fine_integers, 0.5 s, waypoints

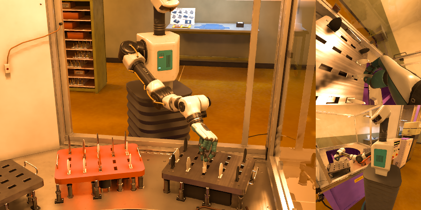R 714 -91 161, 25 -27 -93, 85 52 8, 1, tips 15 39 125, 23 54 125, 6 56 125, -10 43 56, -22 42 51. Base. Camera 1887 -746 879, -87 34 -35, 36 93 0
71449,-9086,16078,13805,24111,-1572,114,1461,3907,12452,2304,5441,12536,647,5600,12522,-1018,4251,5597,-2192,4180,5073,0,0,0

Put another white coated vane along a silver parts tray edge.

71884,-9351,15319,14588,24052,-1900,0,1515,5222,12011,2129,4659,12242,580,5031,12253,-1055,4201,5581,-2126,4101,5138,-1,-1,-1
